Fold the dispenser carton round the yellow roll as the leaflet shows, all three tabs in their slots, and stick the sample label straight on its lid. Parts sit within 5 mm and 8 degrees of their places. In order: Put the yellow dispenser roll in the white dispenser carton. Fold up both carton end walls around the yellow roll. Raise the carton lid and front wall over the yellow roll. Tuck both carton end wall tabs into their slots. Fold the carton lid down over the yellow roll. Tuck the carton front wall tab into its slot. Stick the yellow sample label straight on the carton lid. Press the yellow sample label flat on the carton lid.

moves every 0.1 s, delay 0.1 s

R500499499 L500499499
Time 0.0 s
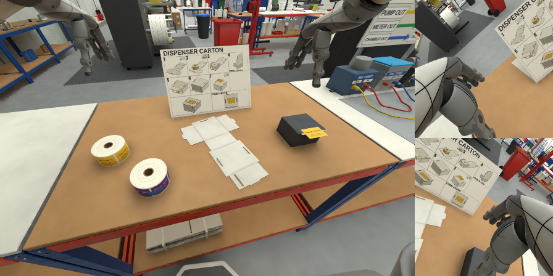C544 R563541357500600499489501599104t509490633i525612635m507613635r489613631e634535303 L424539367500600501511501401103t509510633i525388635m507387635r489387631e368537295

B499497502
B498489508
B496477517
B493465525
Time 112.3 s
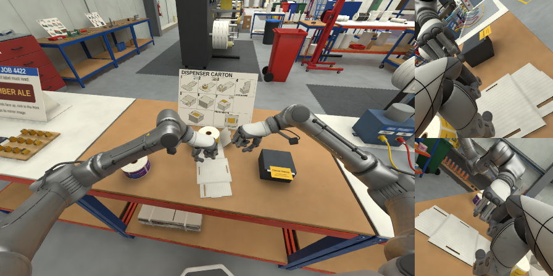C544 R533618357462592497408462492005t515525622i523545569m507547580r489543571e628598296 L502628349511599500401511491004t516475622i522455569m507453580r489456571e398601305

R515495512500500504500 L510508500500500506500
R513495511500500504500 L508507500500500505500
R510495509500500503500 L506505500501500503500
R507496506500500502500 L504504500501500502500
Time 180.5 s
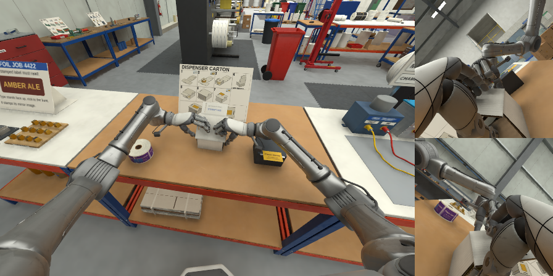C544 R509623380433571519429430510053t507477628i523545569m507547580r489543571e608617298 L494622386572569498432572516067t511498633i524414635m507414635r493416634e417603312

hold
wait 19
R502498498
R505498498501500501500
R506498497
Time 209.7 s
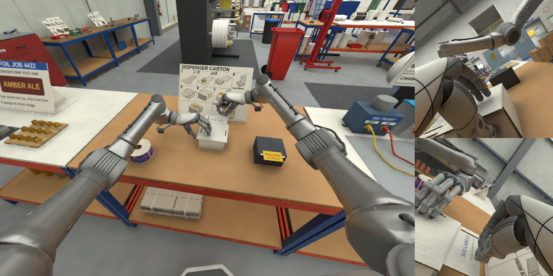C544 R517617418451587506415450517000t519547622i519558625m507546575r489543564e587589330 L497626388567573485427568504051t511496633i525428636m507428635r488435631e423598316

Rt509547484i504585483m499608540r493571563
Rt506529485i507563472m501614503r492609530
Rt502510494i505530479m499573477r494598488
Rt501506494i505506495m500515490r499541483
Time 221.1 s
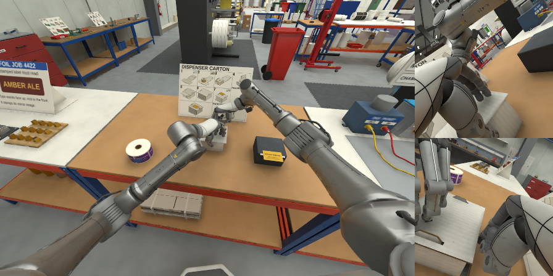C544 R513631410472594481405476520000t522547587i518555635m507547580r489544571e577585334 L514625381533588533438547437053t511498633i525428636m507428635r490444629e424627293

hold
R499496495
R499496495i500502500
R498496495
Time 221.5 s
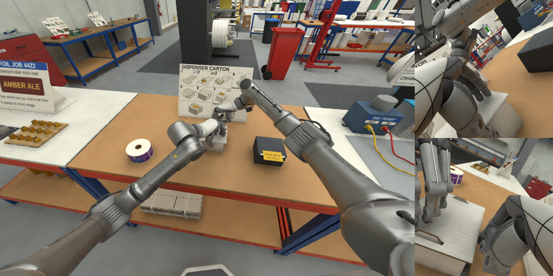C544 R513631409472594481405476520000t522547587i518555635m507547580r489544571e577585334 L514625381533588533438547437054t511498633i525428636m507428635r490444629e424627293

R498496495
hold
R499497495
hold
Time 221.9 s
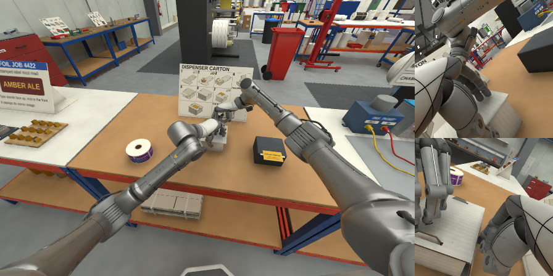C544 R513630409472594481405476520000t522547587i518555635m507547580r489544571e578585334 L514625381533588533438547437054t511499633i525428636m507428635r490444629e424627293

hold
hold
R498499496i500501500
R498501496
R498502496
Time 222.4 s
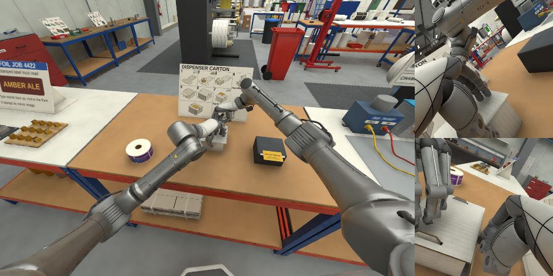C544 R513630409472594481405476520000t522547587i518555635m507547580r489544571e578585334 L514625381533588533439547437054t511499633i525428636m507428635r490444629e424627293

R498503496
R498502497
R499500498
R501499499
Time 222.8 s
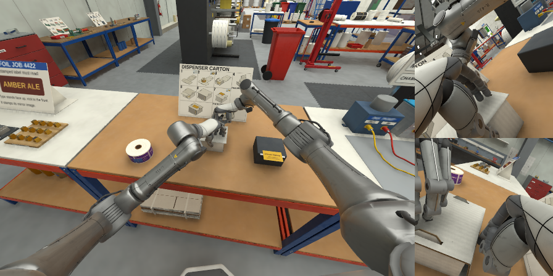C544 R513632410472594481405476519000t522547587i518553635m507547580r489544571e577585334 L514625381533588533438547437054t511498633i525428636m507428635r490444629e424627293

R502499501500499500500
R502499502i500504501
R502499501
R503499500
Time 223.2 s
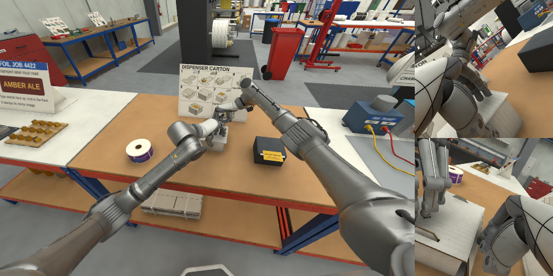C544 R514632411472594480405476519000t522547587i518553635m507547580r489544571e574583335 L514625382534588533438547437053t511497633i525428636m507428635r490444629e424627293

R503499500i499504501
R504498501
R504498500500500500500
R504498500i500502500
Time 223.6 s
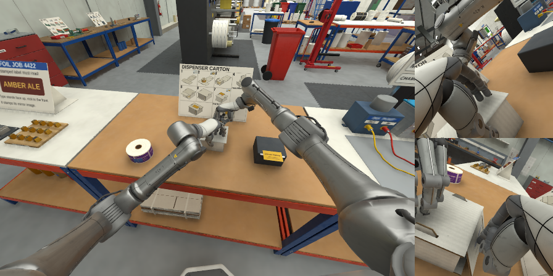C544 R516631412472594480405475519000t522547587i518555635m507547580r489544571e573582336 L514625382534588533438547437052t511497633i525428636m507428635r490444629e424627293

R503499499
R503499498
R502499498
R502498498
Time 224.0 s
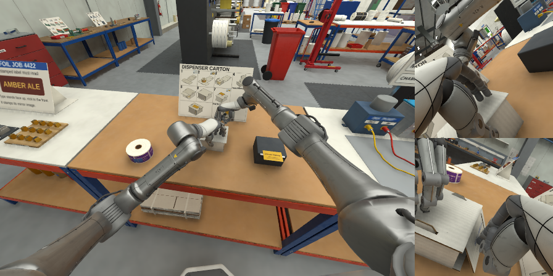C544 R517631413472594480405475519000t522547587i518553635m507547580r489544571e572581336 L514625382534588533438547437052t511497633i525428636m507428635r490444629e424627293

Ri499504501
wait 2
R499499497
hold
L500498499500498500500
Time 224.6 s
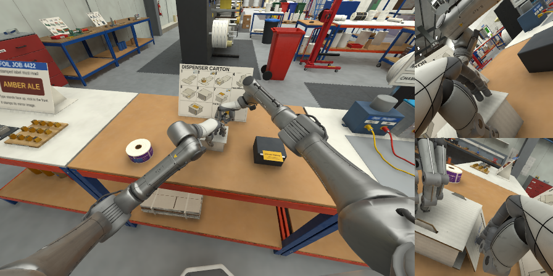C544 R518631413472594480405476519000t522547587i518553635m507547580r489544571e572581337 L514625382534588533438547437052t511497633i525428636m507428635r490444629e424627293

L500496498500494500500
L501495498500491500500e512504497
L502495498499488501500e509500501
Ri499504501 L502497498498487501500e508497505
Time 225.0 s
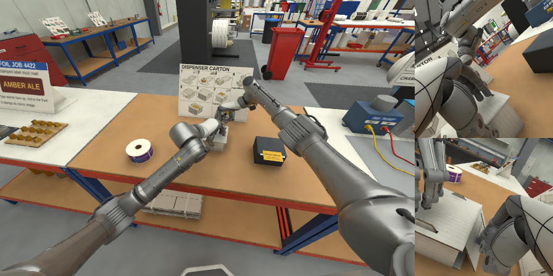C544 R518632413472594480405475519000t522547587i518553635m507547580r489544571e572581336 L514624381530588536445547431051t511496633i525428636m507428635r490444629e427629291

Ri499504501 L503498499498487501500e508496506
L504498500498487501500e509495508
L505498500499487502500e509493511
L506498501499488502500e508491512
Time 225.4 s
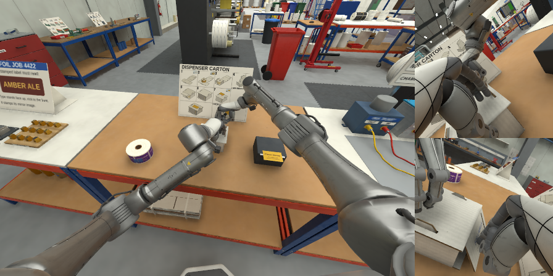C544 R518631413472594480405475519000t522547587i518554635m507547580r489544571e572581336 L515624382522590538459544420051t511496633i525428636m507428635r490444629e430627294

L505498502498489501500e508489513
L504498502498491501500e507490512
Ri499503500 L503499501499494501500e505492509
L502499500500497500500
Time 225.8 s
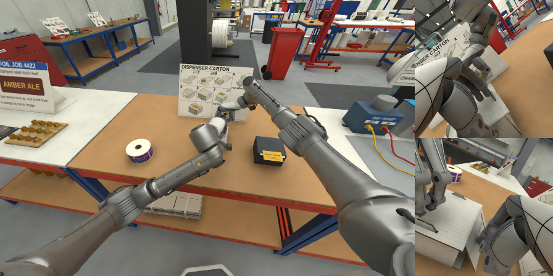C544 R518631413472594480405475519000t522547587i518554635m507547580r489544571e572581336 L517623383514591539470541414051t511496633i525428636m507428635r490444629e434623298

hold
Ri499504501
Ri499505501
hold
L500499500499500500500e498494506
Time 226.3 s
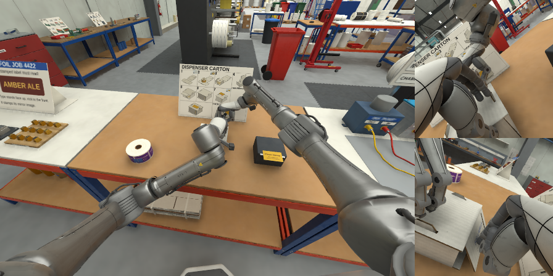C544 R518631413472594480405475519000t522547587i518554635m507547580r489544571e572581336 L517623383514591539472541413051t511496633i525428636m507428635r490444629e434623299

L500500501498500501500e496489510
L501500501497500501500e496488511
Ri499505501 L501500500497500500500e497489510
L500499500498500500500
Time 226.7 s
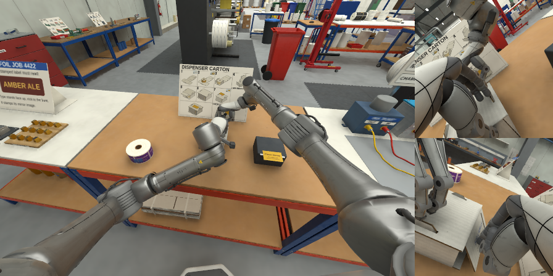C544 R518632413472594480405475519000t522547587i518553635m507547580r489544571e572581336 L518624384513593536472538412052t511496633i525428636m507428635r490444629e433620302

hold
hold
hold
R500499496
R500500496i499506501
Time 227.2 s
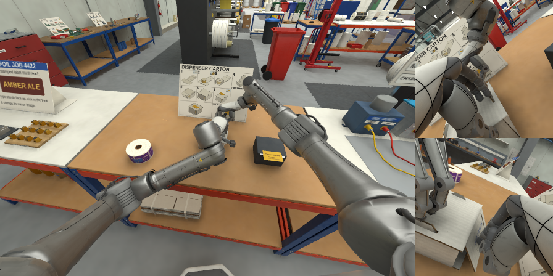C544 R518632413472594480405475519000t522547587i518554635m507547580r489544571e572581336 L518624384513593534472537411052t511496633i525428636m507428635r490444629e433618303

R500501495500501500500
R499501494
R500501494500501500500
R500501495500502500500
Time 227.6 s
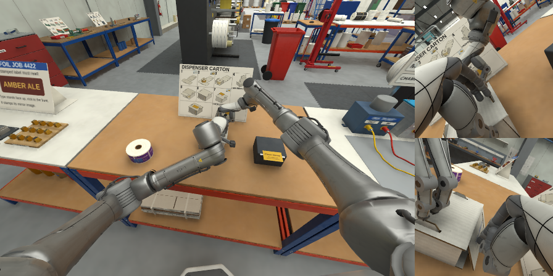C544 R518632412472594480405476520000t522547587i518555635m507547580r489544571e574583335 L518624384513593534472537411052t511496633i525428636m507428635r490444629e432618303

R499501494
R500501493
R500499494i499504500
R500499494
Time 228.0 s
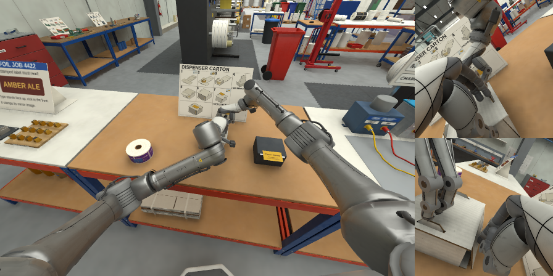C544 R518633411471594481405476521000t522547587i518556636m507547580r489544571e578585334 L518624384513593534472537411052t511496633i525428636m507428635r490444629e433618303

R500499494i500501500
R499498495501500500500
R499497496i500500499
R499496495
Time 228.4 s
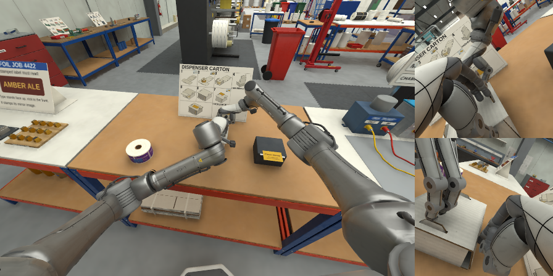C544 R518633409471594482405475521000t522547587i518555635m507547580r489544571e580587333 L518624384513593534472537411053t511497633i525428636m507428635r490444629e433618303

R499495495
R499495496
R499495496
R499495496
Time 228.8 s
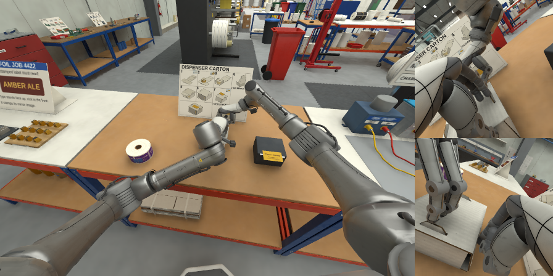C544 R518632409472594482405475521000t522547587i518553635m507547580r489544571e581587332 L518624383513593534472536411053t511498633i525428636m507428635r490444629e433618303

R499495496
R498495496i499503500
hold
Ri499504500
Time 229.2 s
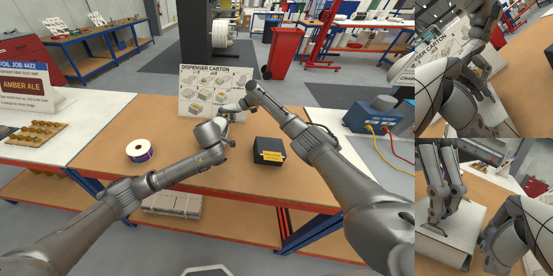C544 R518631408472594482405475521000t522547587i518553635m507547580r489544571e582587332 L518624383513593534472536411054t511498633i525428636m507428635r490444629e433618303

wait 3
R498498496
Ri499504501
R498497495
Ri499505501
R497496496i499503500
